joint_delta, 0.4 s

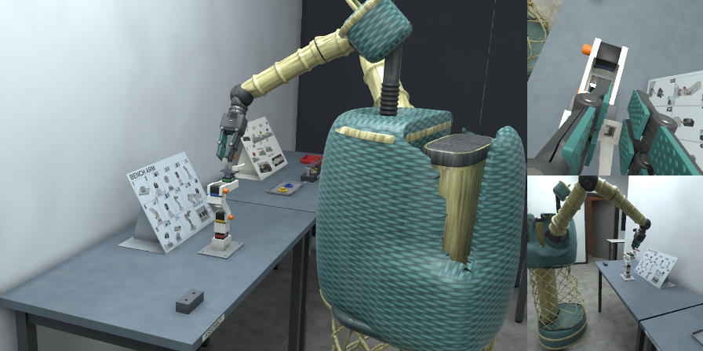R joints 143 31 16 96 -2 -61 75, 742 -236 329, -13 54 -83, 97 25 1, 19. Torso joints 661. Base. Camera -513 1289 764, 56 -79 -25, -81 -59 3

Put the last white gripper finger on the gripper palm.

R493501497508501516497481 B500500500
